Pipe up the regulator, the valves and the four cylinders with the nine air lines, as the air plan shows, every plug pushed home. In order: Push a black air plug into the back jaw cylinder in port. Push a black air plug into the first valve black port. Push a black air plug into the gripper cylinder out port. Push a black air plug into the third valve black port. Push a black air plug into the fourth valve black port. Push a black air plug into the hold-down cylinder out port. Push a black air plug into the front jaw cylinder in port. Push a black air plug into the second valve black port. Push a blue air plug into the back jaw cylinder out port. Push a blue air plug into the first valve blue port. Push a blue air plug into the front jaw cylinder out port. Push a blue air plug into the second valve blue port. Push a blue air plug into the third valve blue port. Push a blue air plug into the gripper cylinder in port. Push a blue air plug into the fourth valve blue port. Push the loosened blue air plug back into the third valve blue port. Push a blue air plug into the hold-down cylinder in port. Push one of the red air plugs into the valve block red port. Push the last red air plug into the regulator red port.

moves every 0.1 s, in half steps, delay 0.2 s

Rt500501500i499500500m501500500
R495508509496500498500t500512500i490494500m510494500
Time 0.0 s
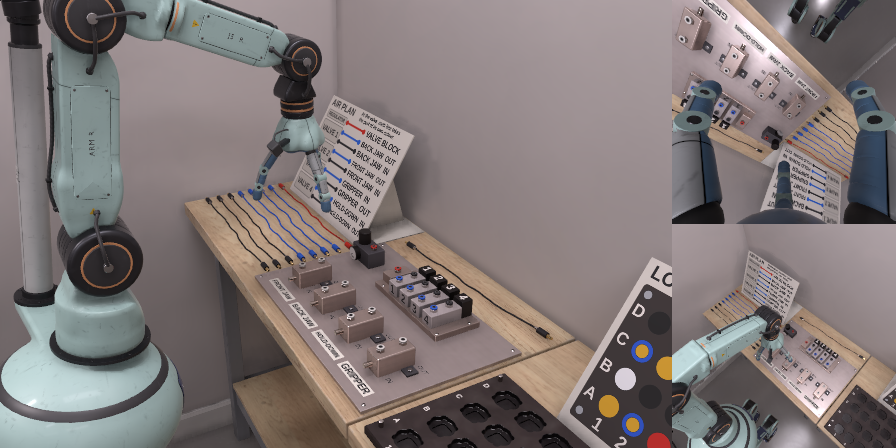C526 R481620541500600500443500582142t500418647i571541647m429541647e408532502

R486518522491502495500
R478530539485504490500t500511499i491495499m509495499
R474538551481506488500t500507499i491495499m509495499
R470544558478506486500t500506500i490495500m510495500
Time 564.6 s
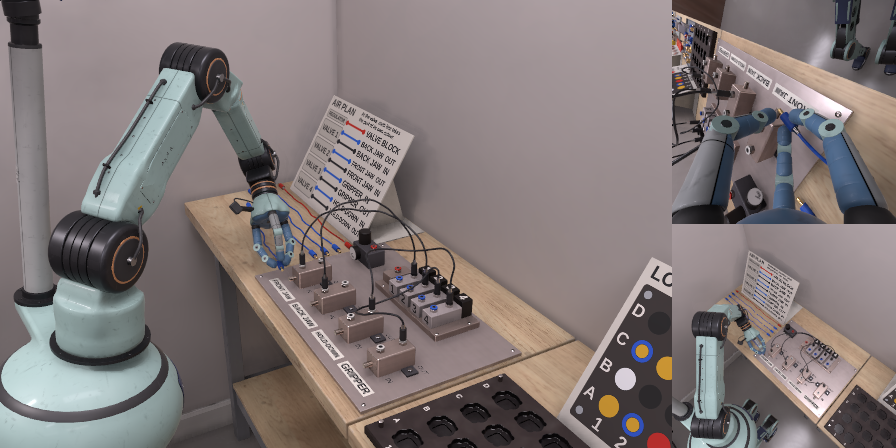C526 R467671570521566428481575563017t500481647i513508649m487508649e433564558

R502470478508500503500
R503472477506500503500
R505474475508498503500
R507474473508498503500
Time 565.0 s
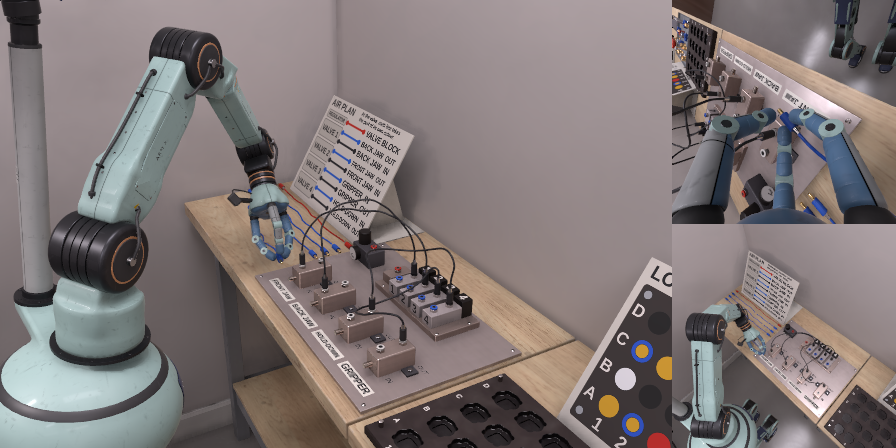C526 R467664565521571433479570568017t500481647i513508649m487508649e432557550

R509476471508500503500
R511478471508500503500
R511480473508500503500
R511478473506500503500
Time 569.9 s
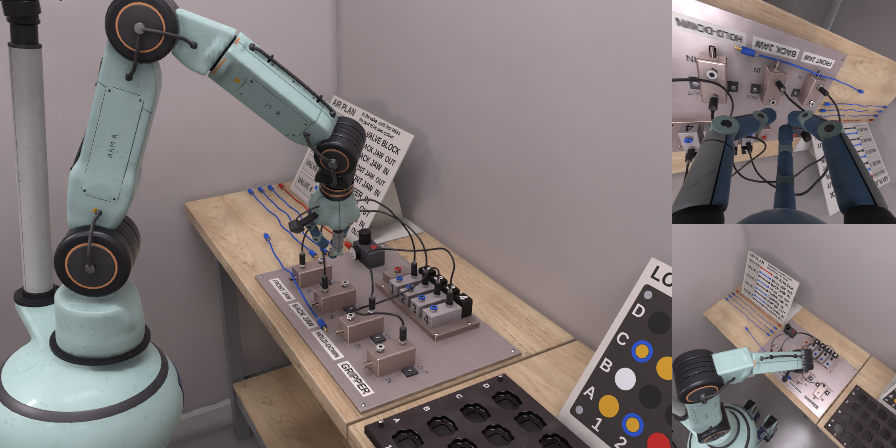C526 R497645533492589544484455588014t500481647i510508649m490508649e432538504

hold
hold
R495502494494498499500i507501498m494501498
R490504487488496497500
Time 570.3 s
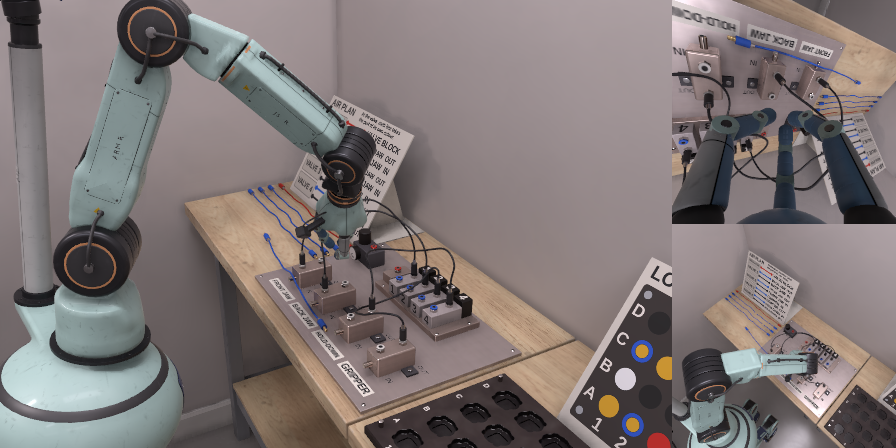C526 R498645533492588546485453587014t500481647i510508649m490508649e433538504

R486508481481494496500
R484512480475492493500
R484516480473490493500i501501500m498501500
R486522479471490495500
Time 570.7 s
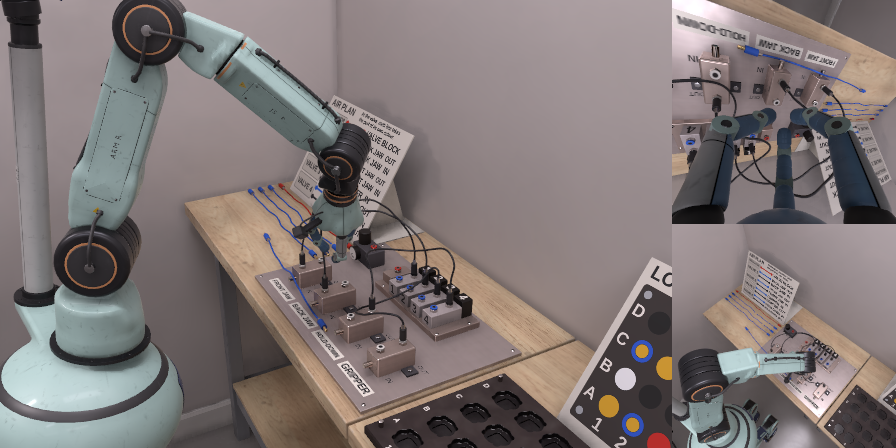C526 R495647529493594534480465592021t500481647i516509647m485509646e429537505

R488524483471490495500
R488526485471490493500
R486532485473492493500
R488538487477492493500
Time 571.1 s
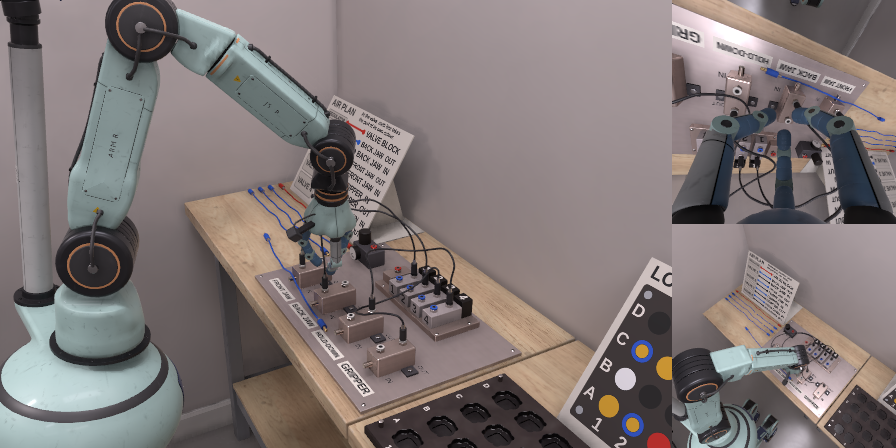C526 R493652524496599513472486595022t500481647i517509647m483510647e427536506

R491544491479492492500
R491548495481492492500
R494550497483494494500
R496550498485494496500
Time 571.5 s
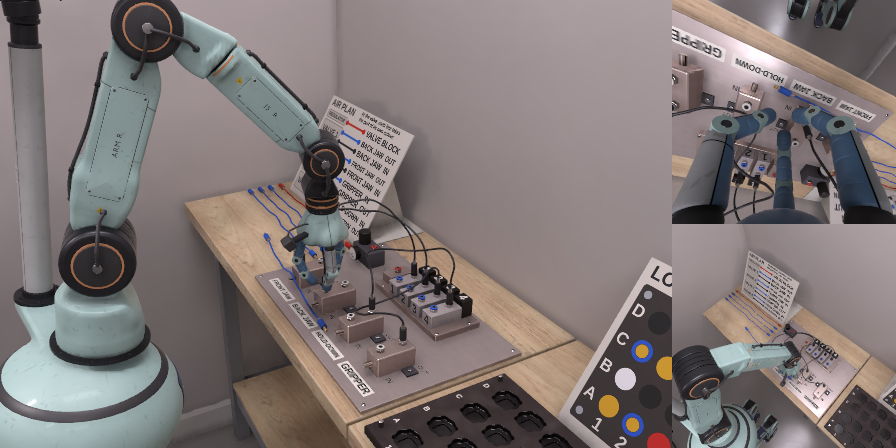C526 R491660522500600499467501594022t500481647i517509647m483510647e430537509

R498550500492496497500
R498550500
R498540500
R500526500
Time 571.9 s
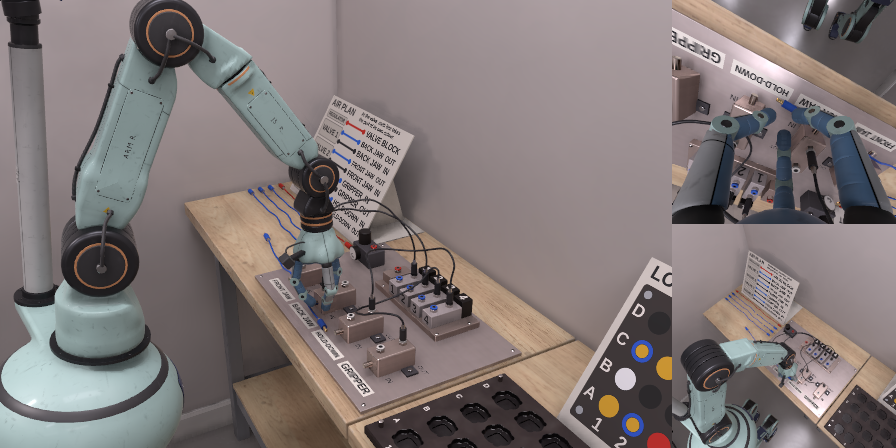C526 R490671522503600491463510593022t500481647i517509647m483510647e437541512

R500512500
hold
hold
hold
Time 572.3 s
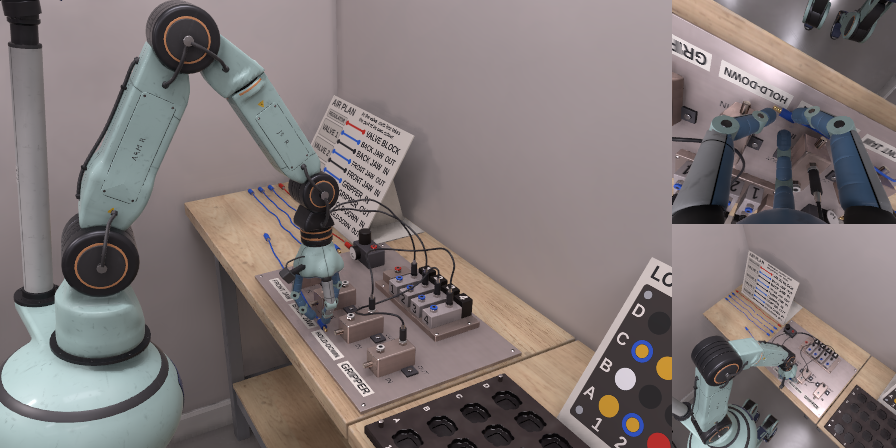C526 R490676522503600491463510593022t500481647i517509647m483510647e440542513

hold
R498502502494504499500
R498502504490508497500
R498502504490508497500
R500504502490508497500
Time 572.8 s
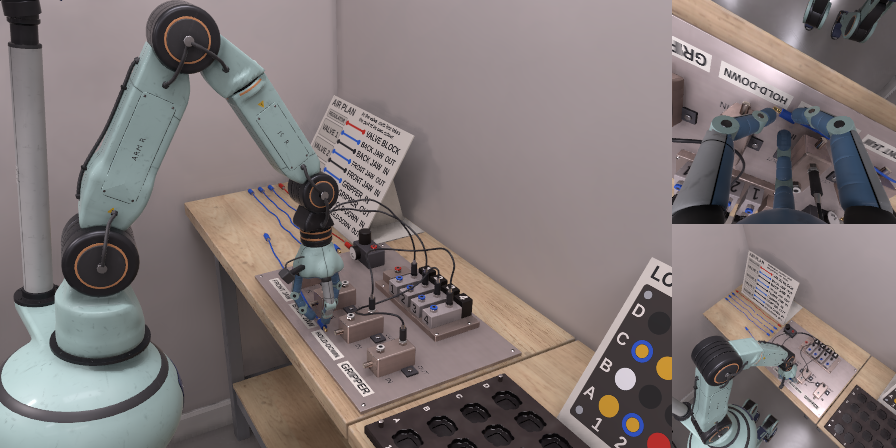C526 R490676522504599487466514593022t500481647i517509647m483510647e440543514

R500504502487508495500
R498506502487510495500
R498506504490510497500
R498506502490508497500
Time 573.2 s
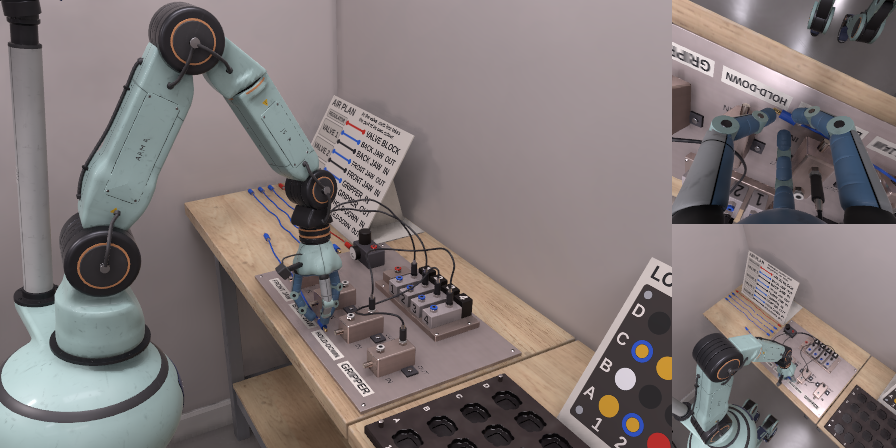C526 R490677522506597478473522594022t500481647i517509647m483510647e441544517

R500508502492506497500
R500510500494504497500
R500512498496502498500
R500514500
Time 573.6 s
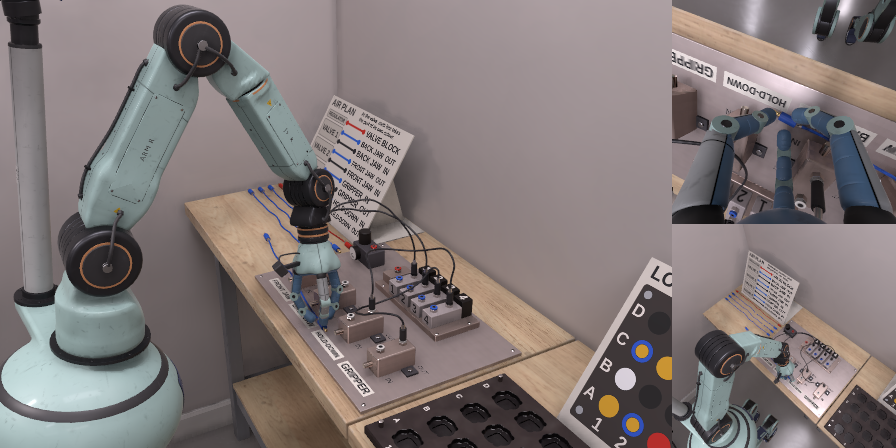C526 R489679522507596472478529593022t500481647i517509647m483510647e443546519

R500510500
R500506500
R498504500
hold
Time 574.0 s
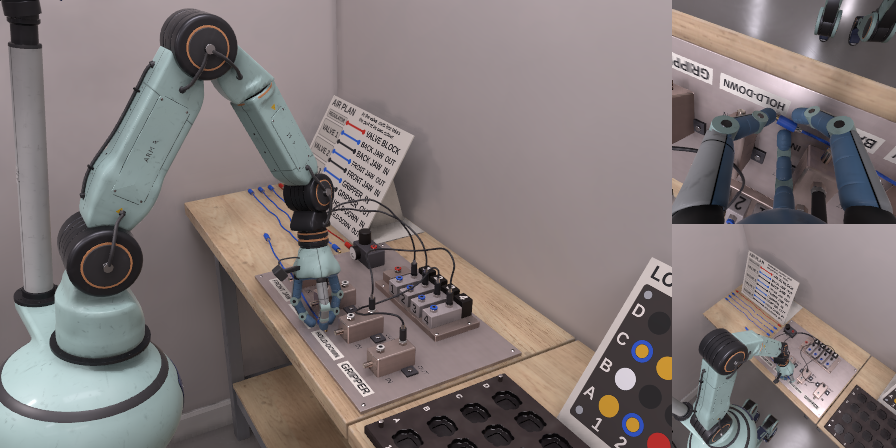C526 R489681522507596471478529593022t500481647i517509647m483510647e444547520

hold
R500502500
hold
hold
Ri501502501m500501501
hold
hold
Ri493497501m507497501
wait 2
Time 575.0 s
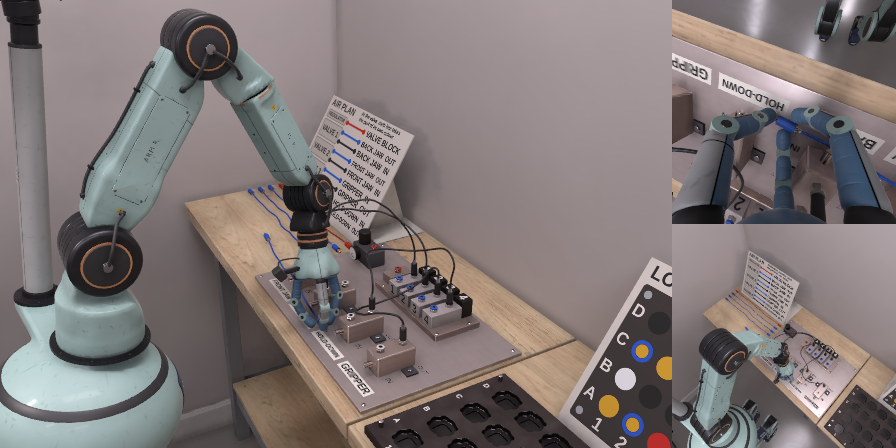C526 R489681522507596471478529593020t500481647i516509647m484508647e444547520

Ri499501501m501501501
Ri501502501m500503501
Ri501503501
Ri502503501m499503501
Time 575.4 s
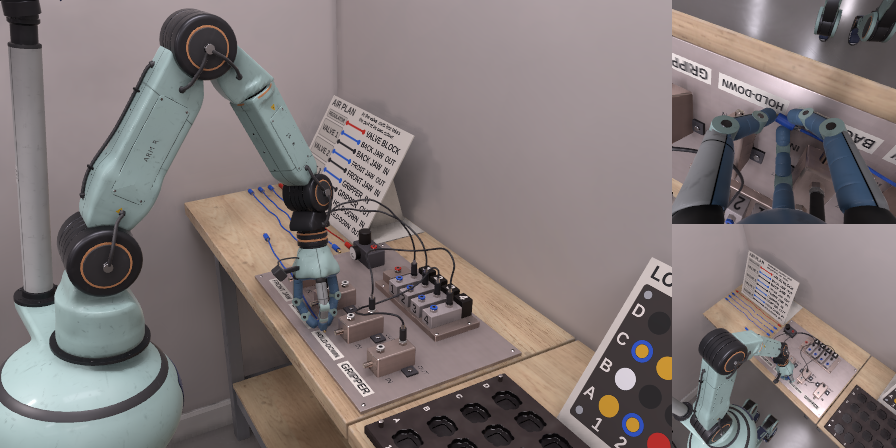C526 R489681522507596471478529593015t500481647i512507648m487506648e444547520

Ri503503502m498503502
Rm497503502
Ri504503502
Rm496503502
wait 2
R498502500
R494498499
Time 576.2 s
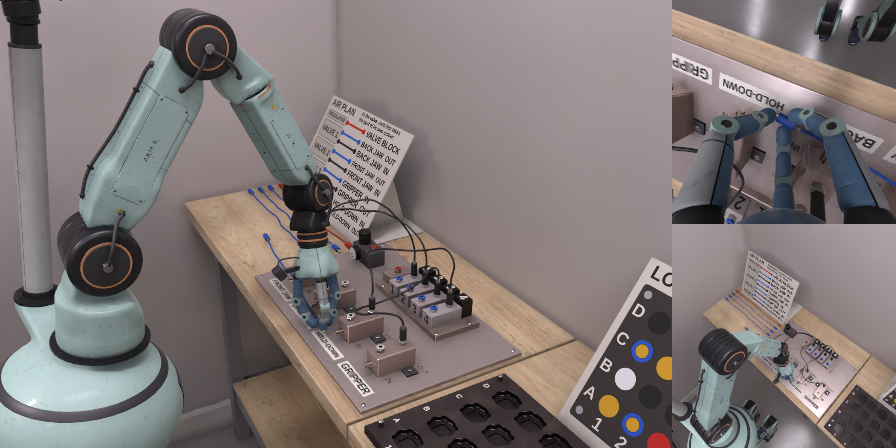C526 R489681522507596471478529593016t500481647i513507648m487506648e444547520

R489496493498496500500
R488498487496492500500i500500501m502501500
R490498483496492500500i499500500m503499500
R494500483496492498500m504498500
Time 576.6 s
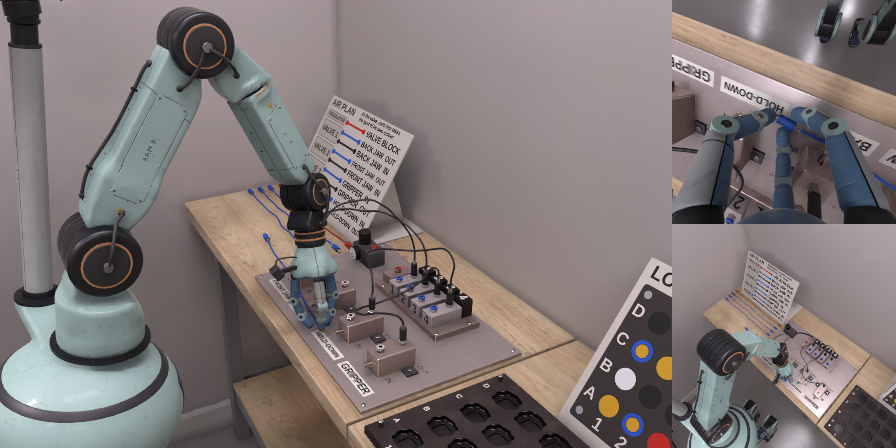C526 R487680520508595470475531592020t500481647i516509650m485509650e443546520

R496500480494490499500i499500500
R496502480492490497500m502499500
R498502480492490497500
R500502482489490495500
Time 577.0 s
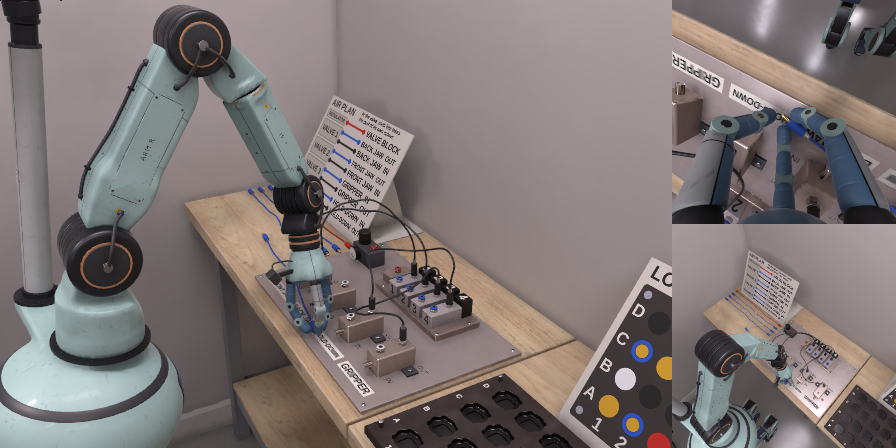C526 R486680516512593466469536588017t500481647i514508650m488507650e442545519

R502502482487490495500i499500500
R502502482487488495500i499499500
R502502482487488495500m501500500
R502502484487488493500i499499501m502499500
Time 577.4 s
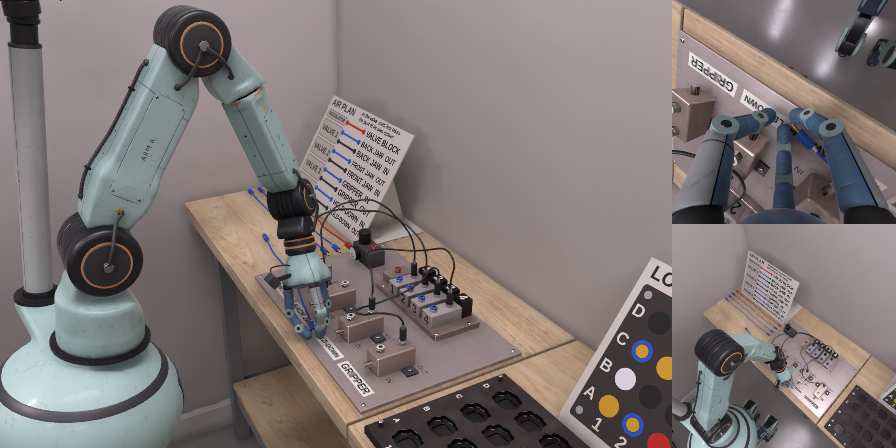C526 R487680513517590461464543583015t500481647i513508649m489507650e442545520

R503502490487490493500i497499500m504499500
R501502494485492494500i497499500
R502504496485494492500i497499500m504499500
R500504500485496492500i497499500m504499500
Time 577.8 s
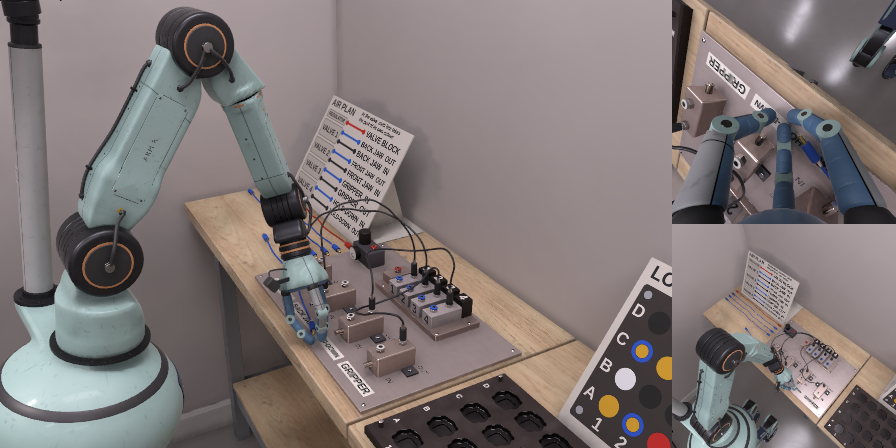C526 R488680510525584452460554574010t500481647i510506649m492505650e443547522

R500502500485496492500i497499500m503499500
R500502500483496492500
R500502500483496490500i497499500m504499499
R500502502485498490500
